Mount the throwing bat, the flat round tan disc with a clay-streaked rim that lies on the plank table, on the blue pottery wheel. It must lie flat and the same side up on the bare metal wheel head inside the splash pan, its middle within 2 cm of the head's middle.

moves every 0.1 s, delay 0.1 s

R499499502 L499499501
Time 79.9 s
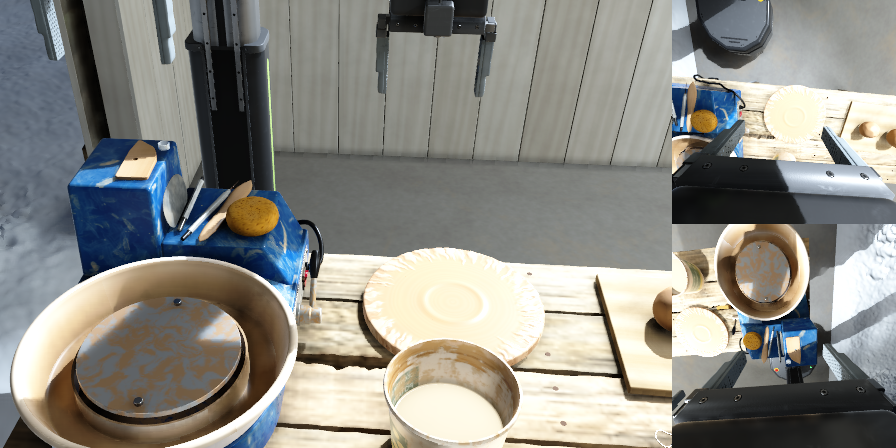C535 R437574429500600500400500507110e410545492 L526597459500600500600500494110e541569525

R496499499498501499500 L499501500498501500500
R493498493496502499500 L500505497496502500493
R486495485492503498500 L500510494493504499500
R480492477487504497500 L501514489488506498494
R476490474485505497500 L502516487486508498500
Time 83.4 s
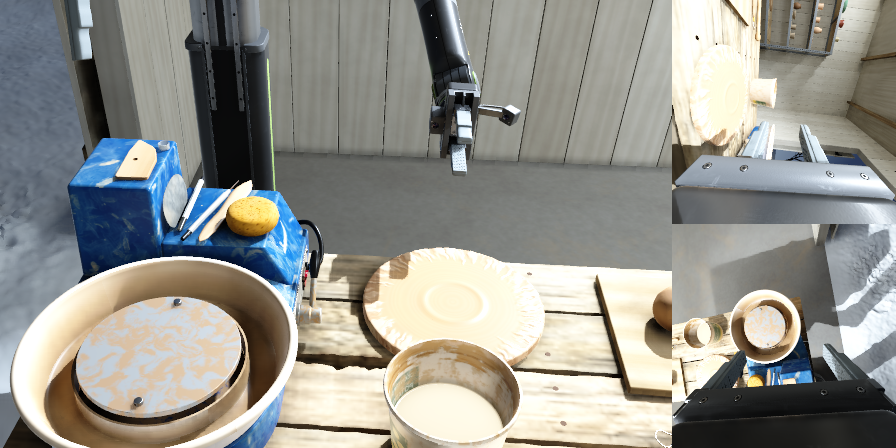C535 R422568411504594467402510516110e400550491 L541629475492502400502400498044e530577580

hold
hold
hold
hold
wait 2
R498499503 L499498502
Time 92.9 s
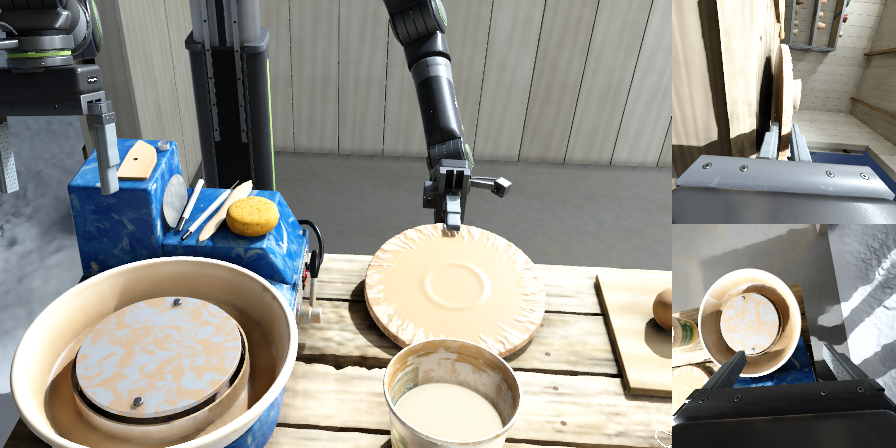C535 R422605411504594467402510516110e400587491 L539658466490501400500400499015e532614578

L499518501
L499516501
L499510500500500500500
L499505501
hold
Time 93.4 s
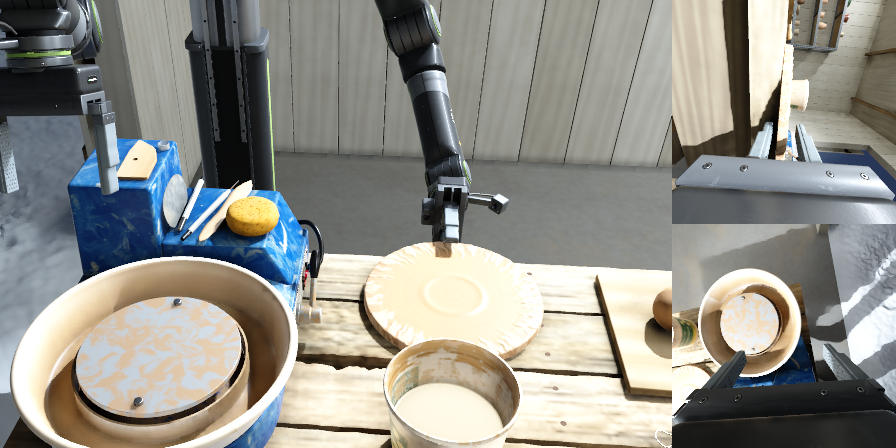C535 R422605411504594467402510516110e400587491 L539666466490500400500400500032e529617573

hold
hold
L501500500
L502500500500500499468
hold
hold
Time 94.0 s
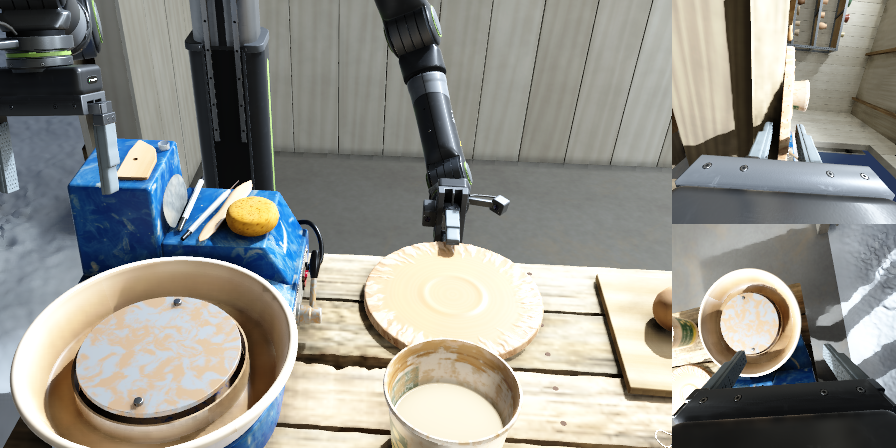C535 R422605411504594467402510516110e400587491 L540666466490500400499400500032e529617572

hold
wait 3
L499499500
hold
hold
L499494500
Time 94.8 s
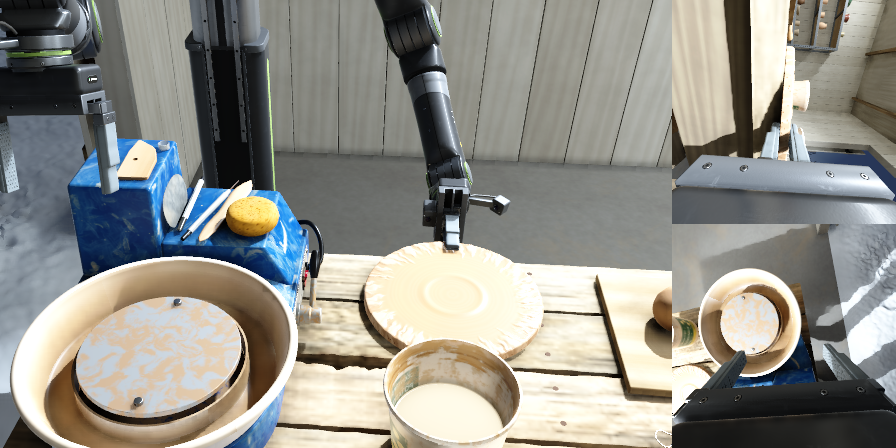C535 R422605411504594467402510516110e400587491 L540666466490500400500400500012e529617572

L499489501
L499481501499500500500
L499475501
L498477501
L498484501
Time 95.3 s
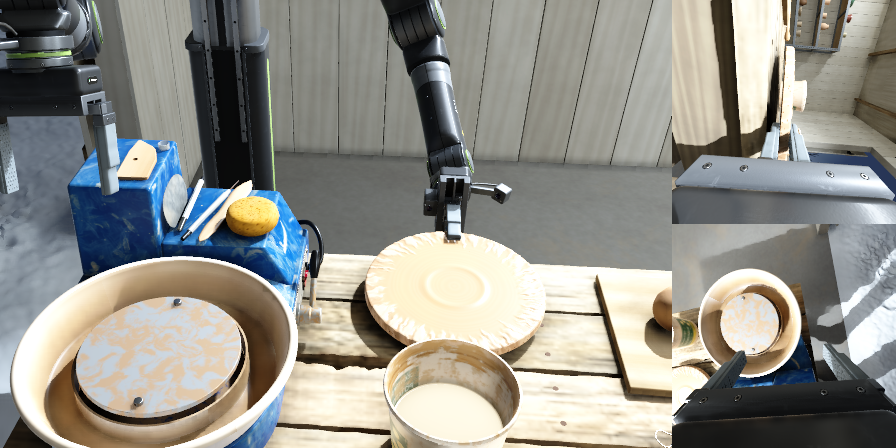C535 R422605411504594467402510516110e400587491 L540660465491503400499400497012e532614577

L499491501
L499495500
hold
L499497501497500500500
hold
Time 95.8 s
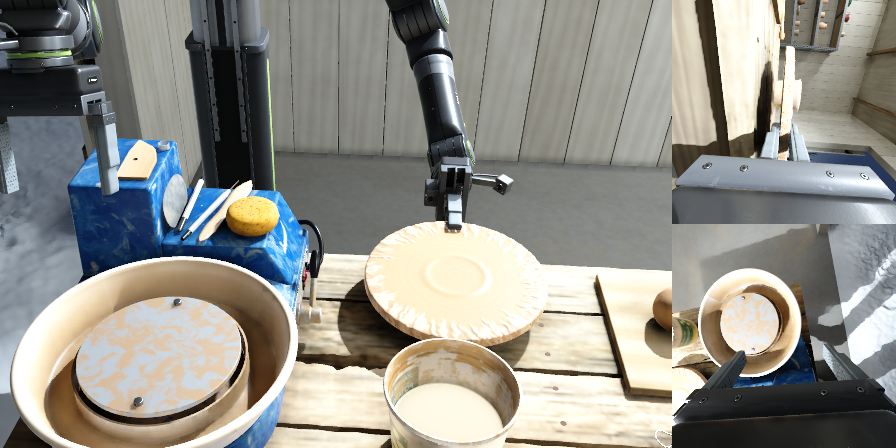C535 R422605411504594467402510516110e400587491 L540657465490502400499400498012e533613579

hold
L500489498496503501500
L500479494495506501500
L500467491495510500500
L499458489495514500500
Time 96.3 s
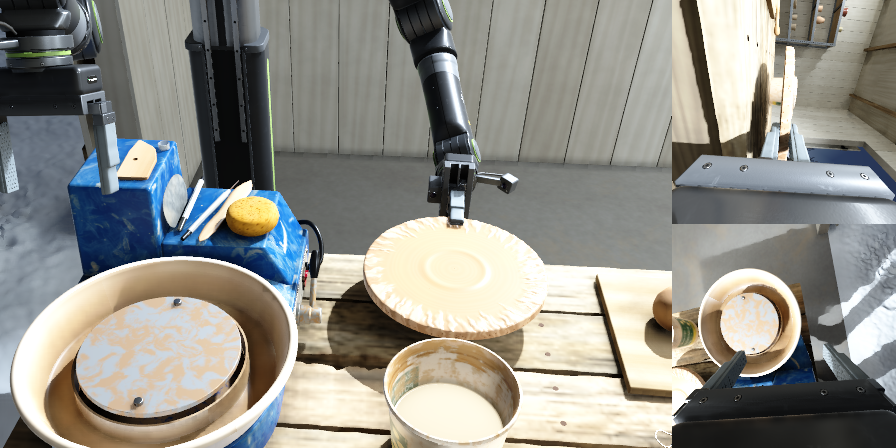C535 R422605411504594467402510516110e400587491 L540653464486499401500400501012e536612578

L495454490495516500500
L492454491496517500500
L487457490499518500500
L482461488500517500500
L475468481499516499500
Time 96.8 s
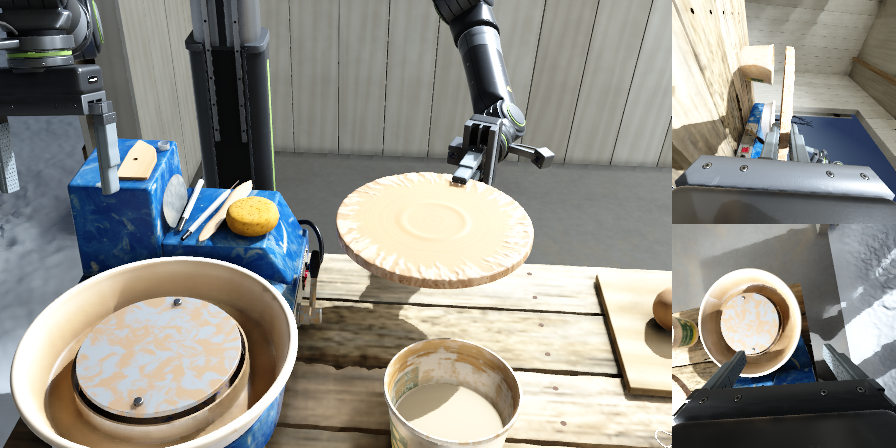C535 R422605411504594467402510516110e400587491 L537630458455497411500400503012e553601573

L469475472498515499500
L466482465497512500500
L465488462497509501500
L463490462498508501500
L462489463499508501500
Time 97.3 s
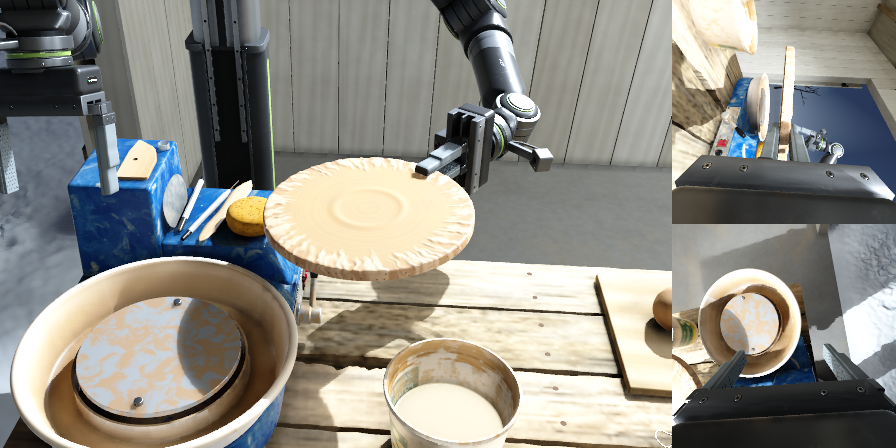C535 R422605411504594467402510516110e400587491 L521619441433500426497400503012e552603554

L463488464500507500500
L462487464501506499500
L462485466501506499500
L461485466502506499500
L461488466502506498500
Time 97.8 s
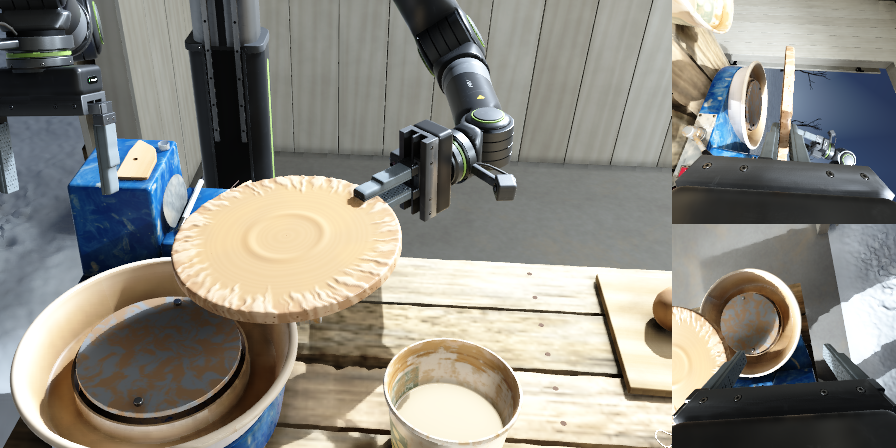C535 R422605411504594467402510516110e400587491 L501614420423505437494400500012e540608528

L462493466502506498500
L465503469502508498500
L466512474502510498500
L468516483501511500500
L471515492500510501500
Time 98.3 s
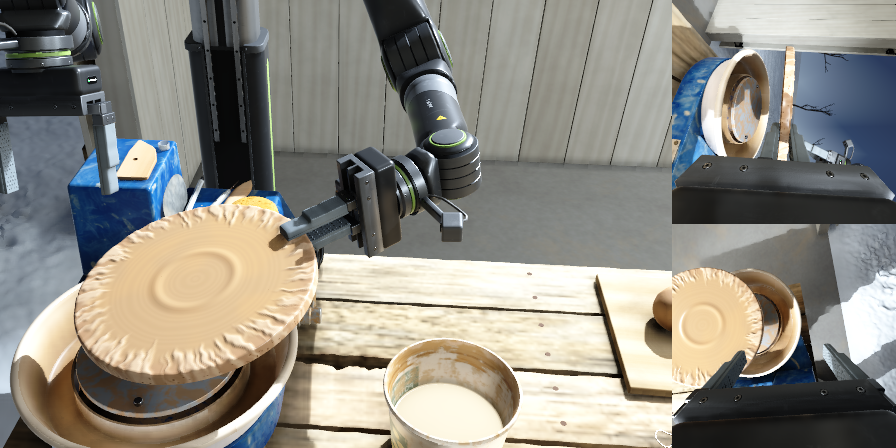C535 R422605411504594467402510516110e400587491 L481615401414515451486401494012e523603502

L477510499499508502500
L484503503499506502500
L492499504
L497497503499500502500
L499496503499500503500
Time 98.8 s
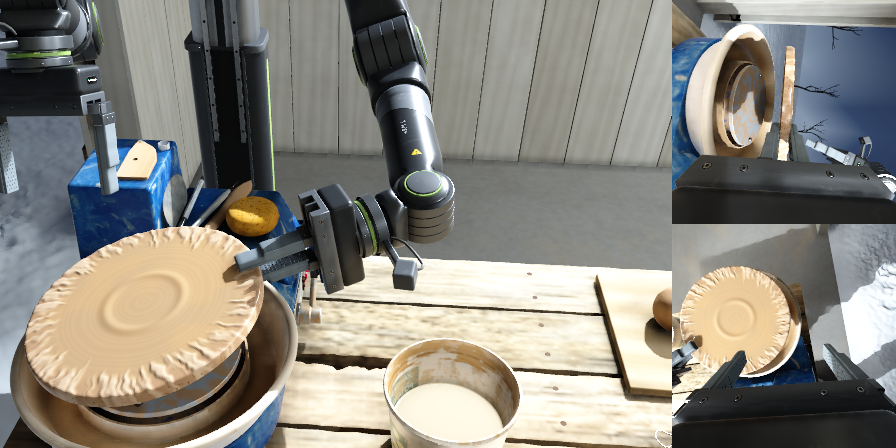C535 R422605411505594467402510516110e400588492 L471622398408516464485401495012e514596490

L499496502
L499497502500500502500
hold
hold
L499499504
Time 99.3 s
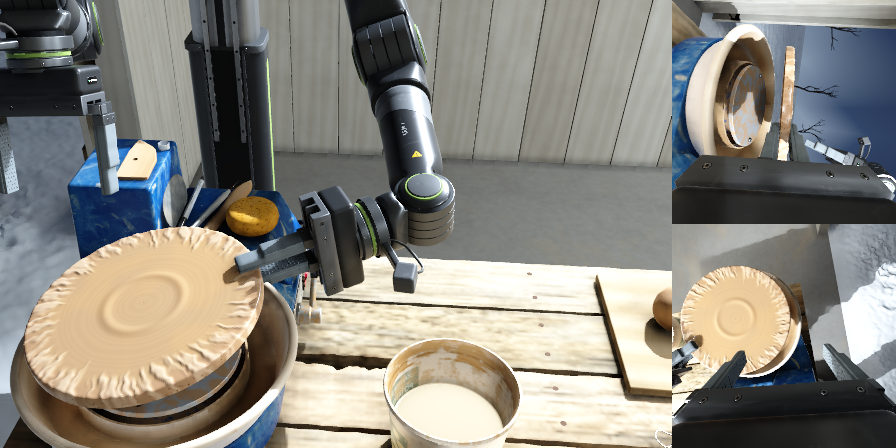C535 R422605411505594467402510516110e400587491 L471622398408515464486401495012e514595489

L499503504
L498508504500500501500
L498511504501499500500
L499513505
L499513505500500500500
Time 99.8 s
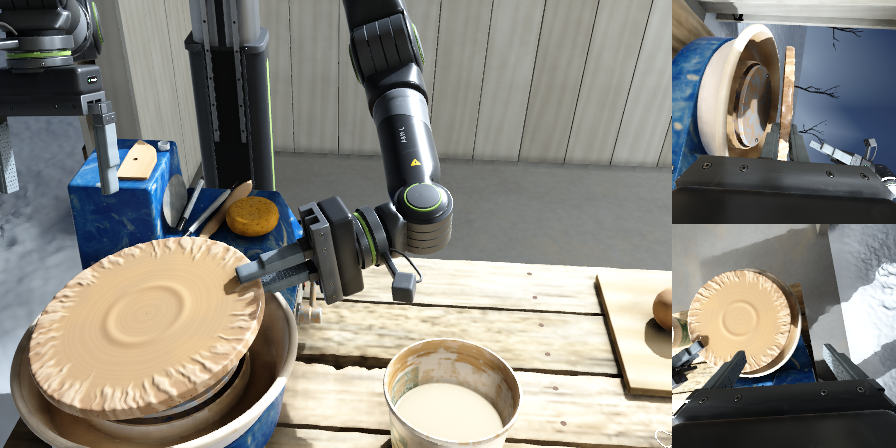C535 R422605411504594467402510516110e400587491 L471626398408516463485401493012e513595489

L499509505500500500500
L498503504
L498499505
hold
L499497505500500500500
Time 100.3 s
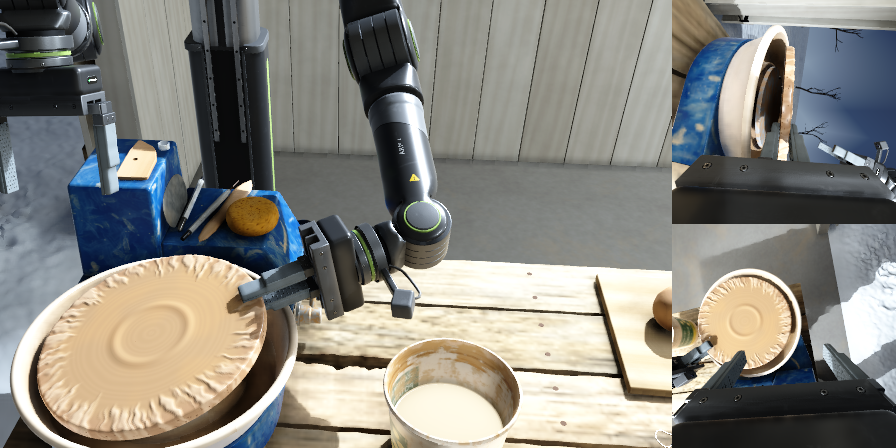C535 R422605411504594467402510516110e400587491 L471632398409517463484402493012e511592486

hold
hold
L499497504500500499524
hold
hold
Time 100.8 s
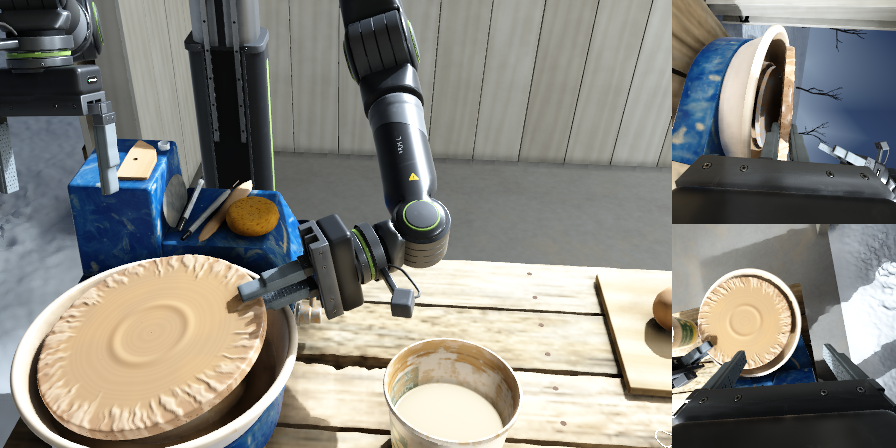C535 R422605411505594467402510516110e400587491 L471632398409518463483402493012e511593487

hold
hold
hold
L499497503500500499500
L498498503501500497500
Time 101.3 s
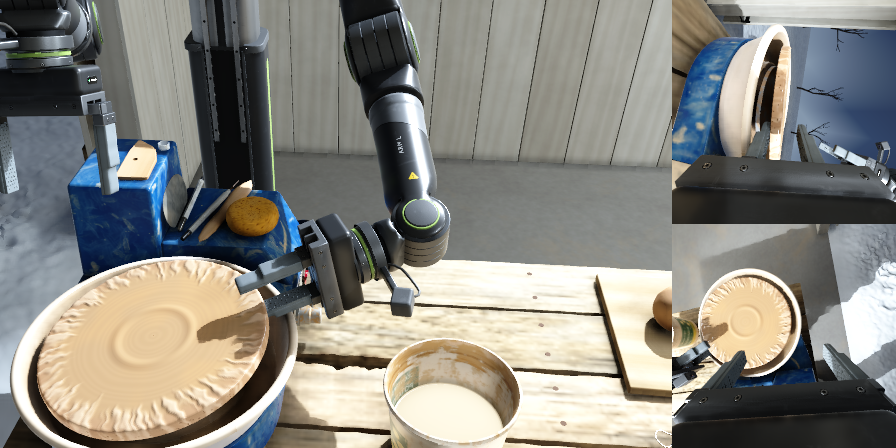C535 R422605411504594467402510516110e400587491 L471632399409518463483402493037e511593487

L498499503503500494507
L497499503504500489500
L496500502505500485512
L496501502506500484500
L497501502506500484514
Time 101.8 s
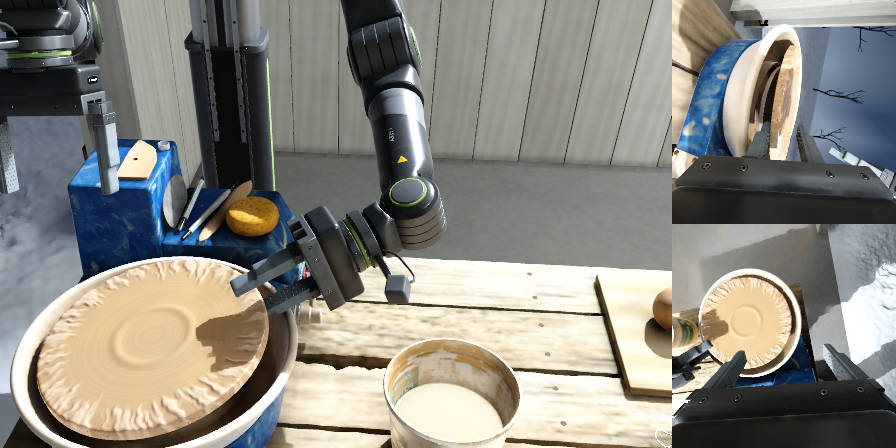C535 R422605411504594467402510516110e400587491 L470633399413535465468406486037e512596490

L499502502506500484500
L500503502506500484500
L501503502506500484500
L502501503506500485503
L504497504504500488500
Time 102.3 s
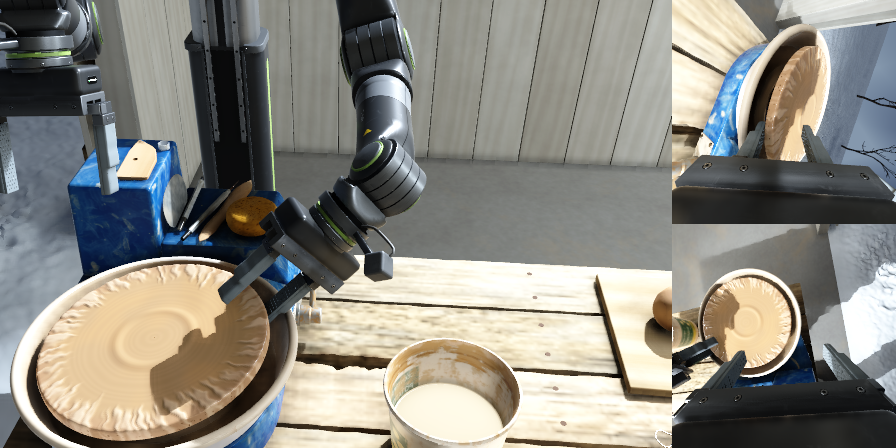C535 R422605411504594467402510516110e400587491 L470636399429564471441423475051e509596489

L507491505503500491500
L511484507502500495500
L514477507501500498500
L515472508
L515466508
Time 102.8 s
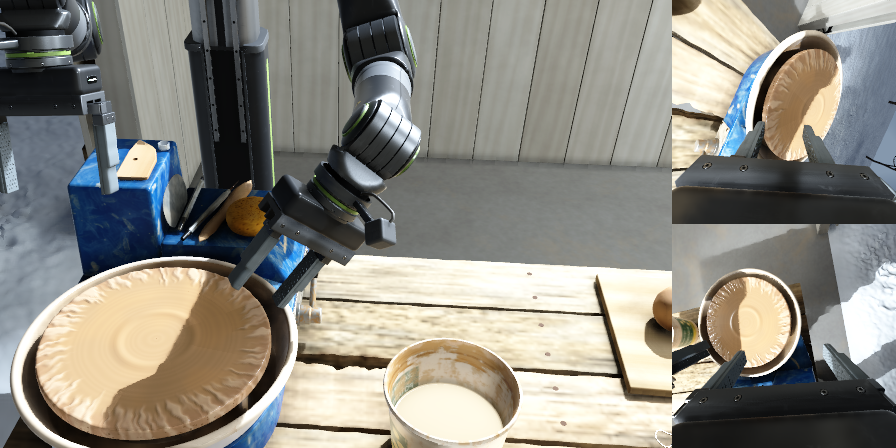C535 R422605411505594467402510516110e400587491 L475630401439575475431434471054e511595488

L515461508
L514459507
L511466506
L507477505
L503488503
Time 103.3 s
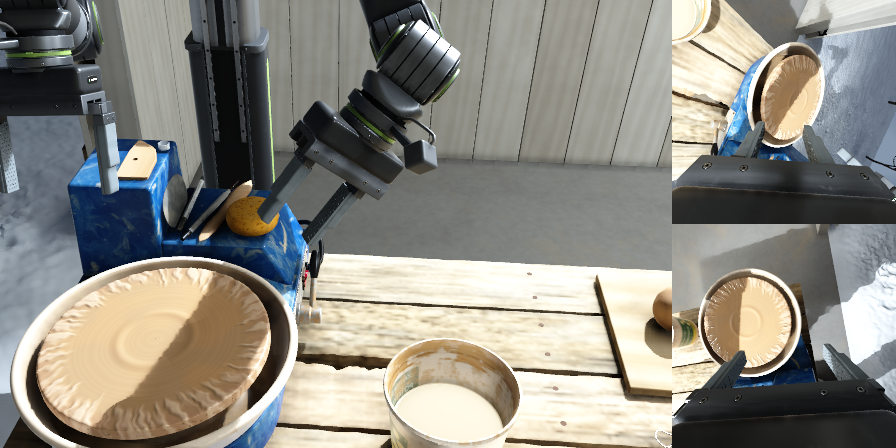C535 R422605411504594467402510516110e400587491 L484610404439575475431434471054e521591488

hold
hold
hold
hold
hold
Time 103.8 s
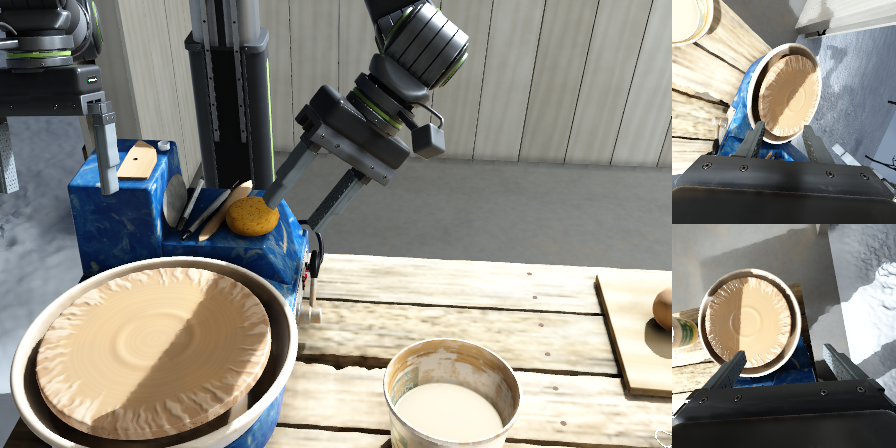C535 R422605411504594467402510516110e400587491 L485608405439575475431434471054e522590488

hold
hold
hold
hold
hold
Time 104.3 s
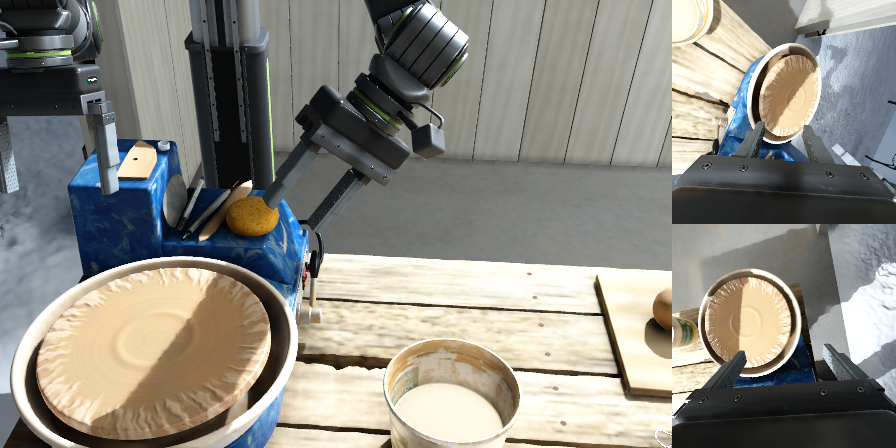C535 R422605411504594467402510516110e400587491 L485608405439575475431434471054e522590488

hold
hold
hold
hold
hold
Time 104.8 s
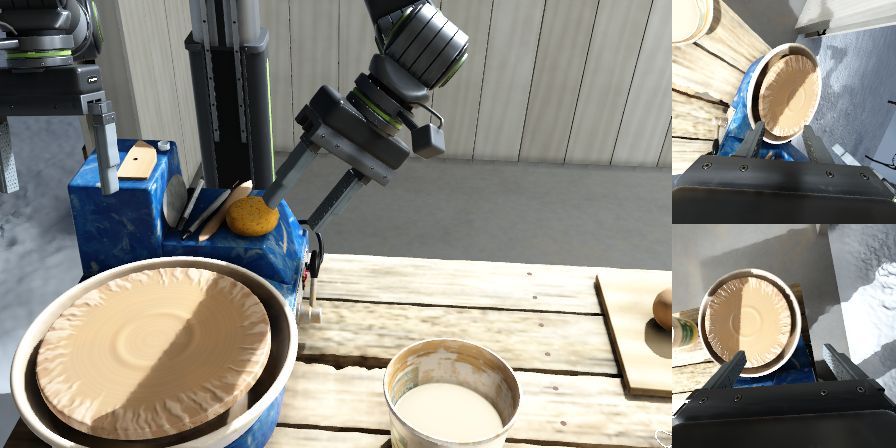C535 R422605411504594467402510516110e400587491 L485608405439575475431434471054e522590488

hold
hold
hold
hold
hold
